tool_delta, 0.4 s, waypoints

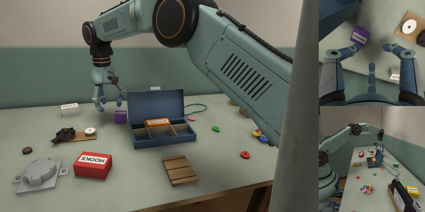R -181 314 640, 5 100 0, -99 5 -13, 60, tips 0 -38 146, 33 19 147, -33 19 147. Base. Camera 386, 2 44 90, 100 -4 0

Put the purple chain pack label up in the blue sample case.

R499494502500500500501t500493501i497498501m503498500
